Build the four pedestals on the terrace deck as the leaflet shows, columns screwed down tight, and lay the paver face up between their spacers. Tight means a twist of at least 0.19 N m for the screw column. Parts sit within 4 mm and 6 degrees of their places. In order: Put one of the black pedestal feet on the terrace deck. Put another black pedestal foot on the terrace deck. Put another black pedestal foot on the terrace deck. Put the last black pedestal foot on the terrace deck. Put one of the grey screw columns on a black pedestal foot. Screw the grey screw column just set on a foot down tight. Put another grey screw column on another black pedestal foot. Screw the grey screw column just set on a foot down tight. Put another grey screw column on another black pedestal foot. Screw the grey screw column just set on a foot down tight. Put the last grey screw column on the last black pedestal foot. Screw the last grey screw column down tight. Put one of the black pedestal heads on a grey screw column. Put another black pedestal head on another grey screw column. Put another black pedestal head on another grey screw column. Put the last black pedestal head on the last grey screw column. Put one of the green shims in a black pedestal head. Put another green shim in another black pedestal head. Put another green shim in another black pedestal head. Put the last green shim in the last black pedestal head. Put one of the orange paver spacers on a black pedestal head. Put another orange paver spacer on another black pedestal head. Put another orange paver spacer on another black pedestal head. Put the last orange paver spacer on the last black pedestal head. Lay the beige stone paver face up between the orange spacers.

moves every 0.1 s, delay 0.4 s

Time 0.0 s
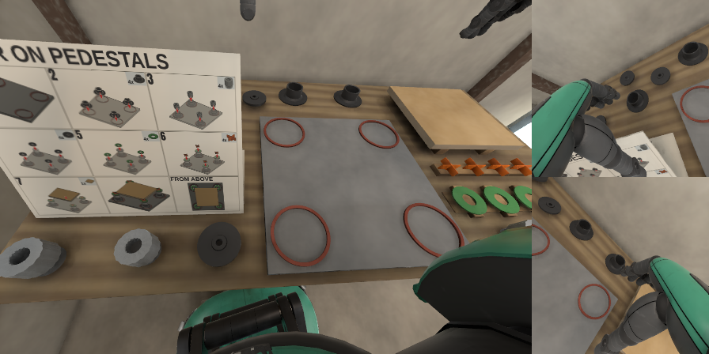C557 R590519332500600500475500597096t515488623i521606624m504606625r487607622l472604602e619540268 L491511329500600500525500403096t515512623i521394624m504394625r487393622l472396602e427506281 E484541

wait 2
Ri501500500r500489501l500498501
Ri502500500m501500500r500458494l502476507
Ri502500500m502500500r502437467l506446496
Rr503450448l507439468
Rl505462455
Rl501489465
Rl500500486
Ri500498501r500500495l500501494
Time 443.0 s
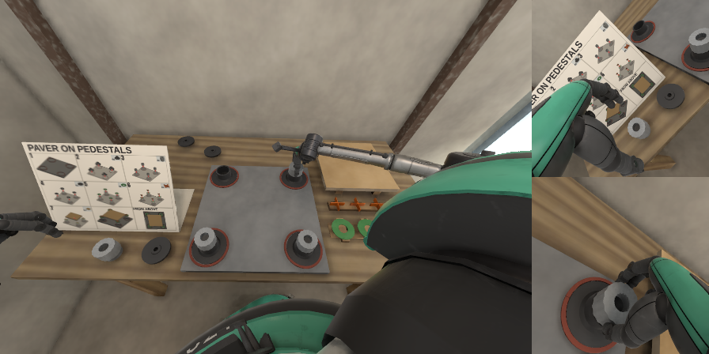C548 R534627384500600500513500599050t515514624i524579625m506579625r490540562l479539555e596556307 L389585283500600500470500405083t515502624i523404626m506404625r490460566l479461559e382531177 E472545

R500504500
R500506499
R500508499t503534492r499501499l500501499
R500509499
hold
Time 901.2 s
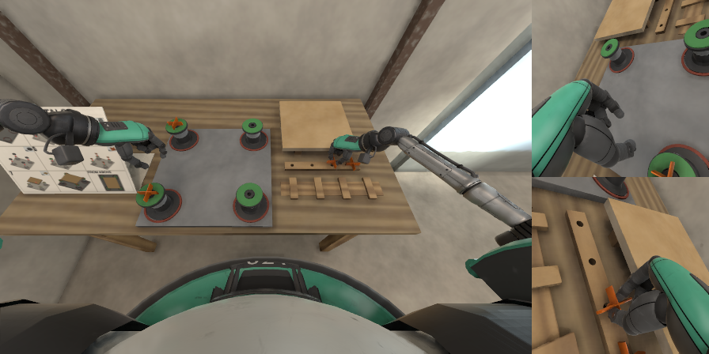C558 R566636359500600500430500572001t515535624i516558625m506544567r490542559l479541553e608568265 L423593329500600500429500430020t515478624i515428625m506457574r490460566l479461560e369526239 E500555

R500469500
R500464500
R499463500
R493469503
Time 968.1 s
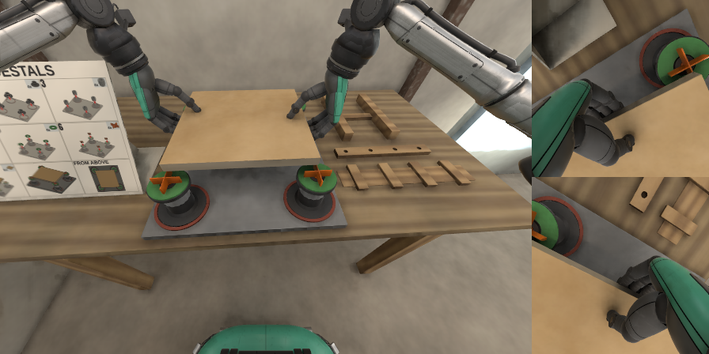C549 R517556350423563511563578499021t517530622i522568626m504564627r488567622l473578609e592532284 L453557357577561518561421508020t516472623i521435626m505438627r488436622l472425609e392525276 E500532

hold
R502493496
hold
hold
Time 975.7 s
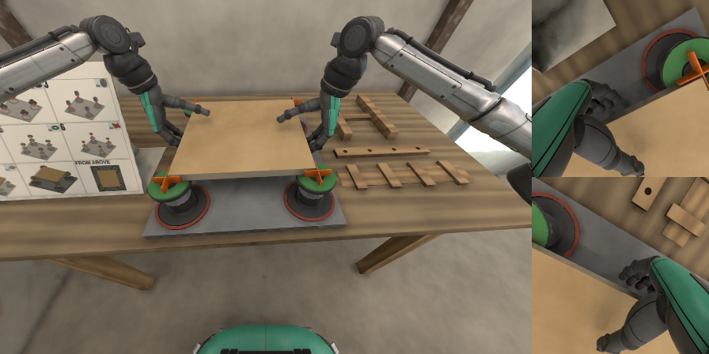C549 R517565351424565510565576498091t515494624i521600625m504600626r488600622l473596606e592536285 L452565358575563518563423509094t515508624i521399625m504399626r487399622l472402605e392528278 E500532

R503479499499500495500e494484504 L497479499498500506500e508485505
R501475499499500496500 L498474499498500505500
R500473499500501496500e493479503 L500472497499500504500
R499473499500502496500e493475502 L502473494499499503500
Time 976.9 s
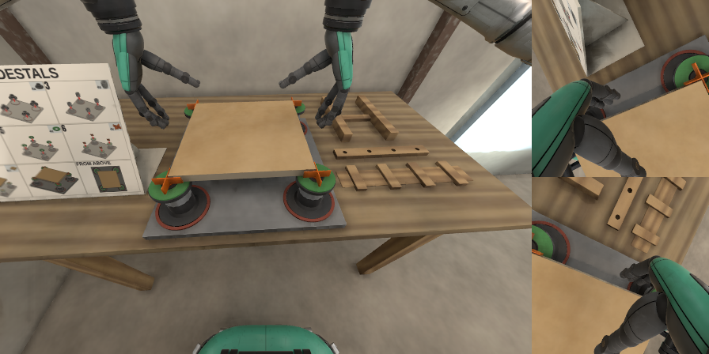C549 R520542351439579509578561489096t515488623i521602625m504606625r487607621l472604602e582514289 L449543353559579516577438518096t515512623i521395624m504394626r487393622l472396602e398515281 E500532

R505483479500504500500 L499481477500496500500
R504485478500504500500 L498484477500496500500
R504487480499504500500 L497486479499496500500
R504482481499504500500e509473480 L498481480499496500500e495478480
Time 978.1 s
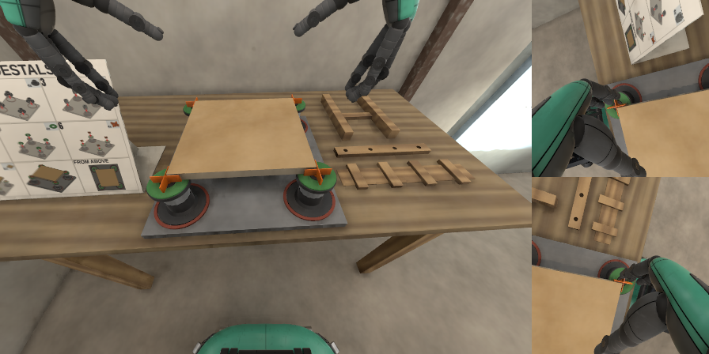C549 R523518330445581520577559474096t515488623i521602625m504606625r487607621l472604602e589489274 L449518327553581526574441534096t515512623i521395624m504394626r487393622l472396602e391494264 E500532

R501496495500501500500 L499495494
R501497496500501500500 L500497496
hold
L500499500
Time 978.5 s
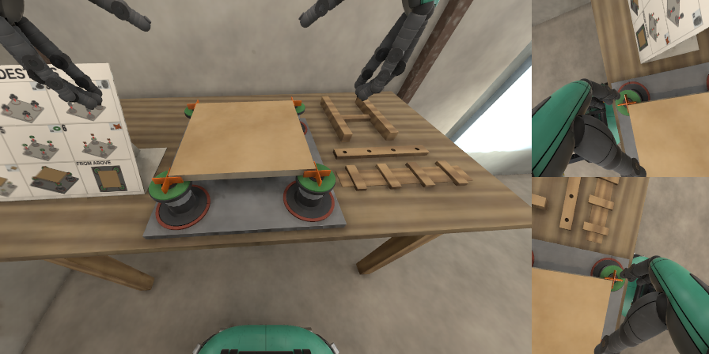C549 R524515326445581522576559471096t515488623i521602625m504606625r487607621l472604602e590487271 L449515322552581528572441537096t515512623i521395624m504394626r487393622l472396602e390493262 E500532

hold
L500499500500499500500
hold
hold
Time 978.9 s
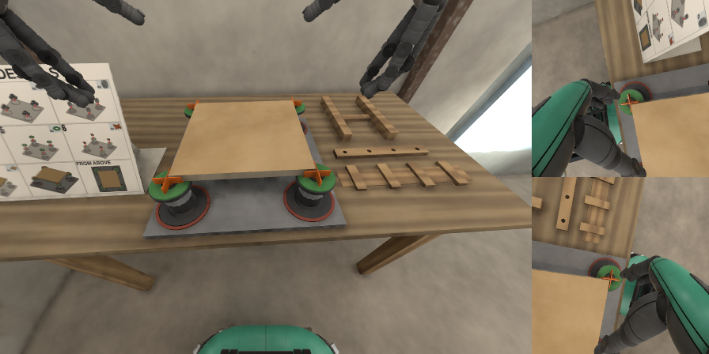C549 R524513324446581522575559470096t515488623i521602625m504606625r487607621l472604602e591487270 L449513320552581528572441537096t515512623i521395624m504394626r487393622l472396602e390493262 E500532

hold
hold
L500501500
R500501499
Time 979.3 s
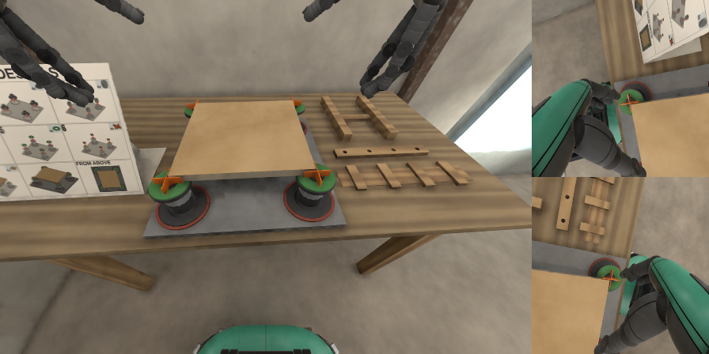C549 R524513324446581522575559470096t515488623i521602625m504606625r487607621l472604602e591487270 L449513320551581528572441538096t515512623i521395624m504394626r487393622l472396602e390493262 E500532

hold
R500500500
hold
hold
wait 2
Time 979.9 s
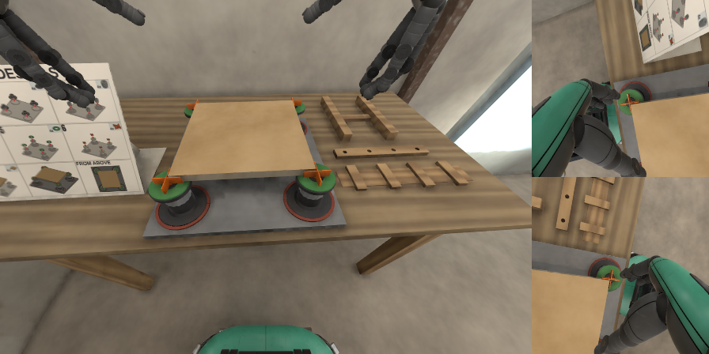C549 R524514324446581522575559470096t515488623i521602625m504606625r487607621l472604602e591487270 L449514320551581528572441538096t515512623i521395624m504394626r487393622l472396602e390493262 E500532

hold
hold
hold
hold
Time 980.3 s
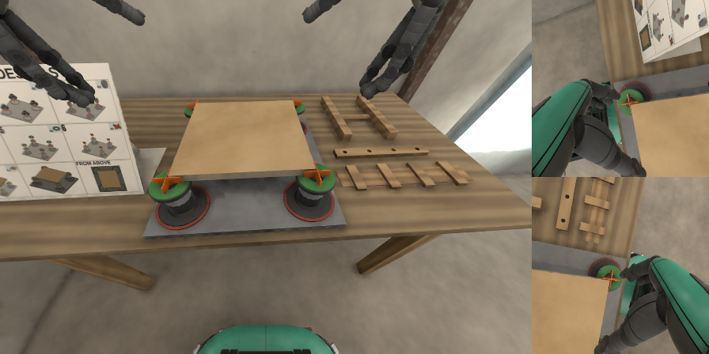C549 R524514324446581522575559470096t515488623i521602625m504606625r487607621l472604602e591487270 L449514320551581528572441538096t515512623i521395624m504394626r487393622l472396602e390493262 E500532

hold
hold
hold
hold
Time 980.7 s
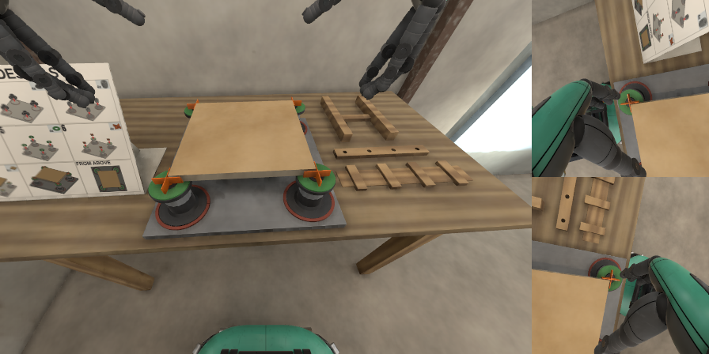C549 R524514324446581522575559470096t515488623i521602625m504606625r487607621l472604602e591487270 L449514320551581528572441538096t515512623i521395624m504394626r487393622l472396602e390493262 E500532

done
